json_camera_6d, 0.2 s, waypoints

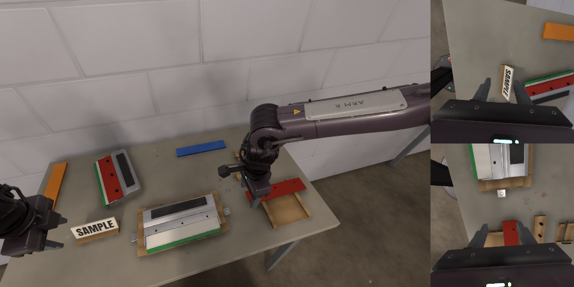R 105 158 590, 0 69 72, -28 -69 67, 63. L -398 228 480, -5 58 81, -28 -79 55, 50. Base. Camera 627, 0 -70 -72
{"right": {"position": [0.105, 0.158, 0.590], "rotation": [-0.960, 0.199, -0.197, -0.280, -0.692, 0.666], "gripper": 0.063}, "left": {"position": [-0.398, 0.228, 0.480], "rotation": [-0.960, 0.199, -0.196, -0.275, -0.789, 0.549], "gripper": 0.050}, "base": [0.000, 0.000, 0.000]}

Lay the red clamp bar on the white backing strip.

{"right": {"position": [0.153, 0.142, 0.606], "rotation": [-0.960, 0.200, -0.194, -0.279, -0.693, 0.665], "gripper": 0.063}, "left": {"position": [-0.397, 0.227, 0.480], "rotation": [-0.960, 0.198, -0.197, -0.275, -0.790, 0.548], "gripper": 0.050}, "base": [0.000, 0.000, 0.000]}
